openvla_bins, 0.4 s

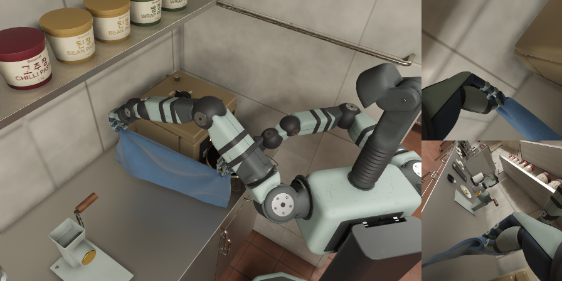R 40 111 1120, -47 64 61, -81 -5 -58, 0, tips 9 30 106, 18 40 105, 2 42 107, -11 38 102. L -331 -51 1224, -15 63 76, 76 56 -32, 1, tips 14 -29 105, 22 -42 105, 3 -43 106, -11 -38 102. Camera 1086, 5 -71 -71

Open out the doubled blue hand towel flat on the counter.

135 122 140 133 135 124 2 128 128 128 128 128 128 128 128 128 128 128 128 138 118 145 129 133 132 0 128 128 128 128 128 128 128 128 128 128 128 128
